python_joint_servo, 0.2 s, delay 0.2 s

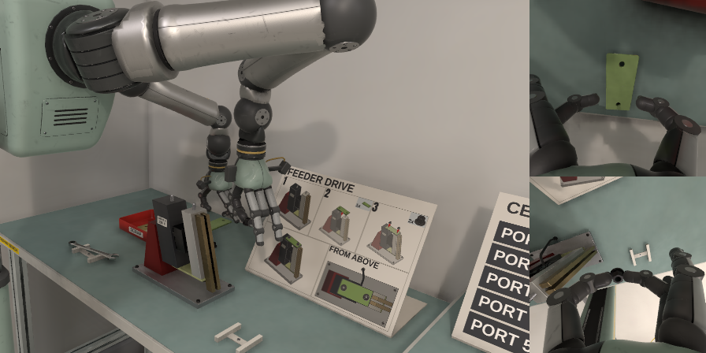R joints 113 55 -127 137 -68 -4 -94, 364 -259 215, 0 0 -100, -17 -99 0, 14, tips 0 -17 129, 23 79 145, 0 15 132, -23 78 145. L joints 75 11 -106 41 -66 4 40, 647 172 41, 0 -1 -100, -14 99 0, 48, tips 0 34 129, 23 -103 129, 0 -32 131, -23 -101 131. Torso joints 808. Base. Camera -307 -938 598, 70 66 -28, 70 -71 6
right.servo_j([1.978, 0.964, -2.220, 2.386, -1.193, -0.066, -1.635])
right.gripper.move(0.014)
right.move_thumb(0.000, -0.017, 0.129)
right.move_index(0.023, 0.079, 0.145)
right.move_middle(0.000, 0.015, 0.132)
right.move_ring(-0.023, 0.078, 0.145)
left.servo_j([1.305, 0.195, -1.847, 0.707, -1.158, 0.075, 0.706])
left.gripper.move(0.048)
left.move_thumb(0.000, 0.034, 0.129)
left.move_index(0.023, -0.103, 0.129)
left.move_middle(0.000, -0.032, 0.131)
left.move_ring(-0.023, -0.101, 0.131)
torso.move(0.808)
base.move(0.000, 0.000, 0.000)

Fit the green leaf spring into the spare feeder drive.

right.gripper.move(0.000)
right.move_thumb(0.000, -0.012, 0.126)
right.move_index(0.023, 0.080, 0.145)
right.move_middle(0.000, 0.005, 0.126)
left.servo_j([1.262, 0.161, -1.868, 0.623, -1.112, 0.092, 0.672])
left.gripper.move(0.049)
left.move_thumb(0.000, 0.034, 0.130)
left.move_index(0.023, -0.103, 0.128)
left.move_ring(-0.023, -0.104, 0.128)
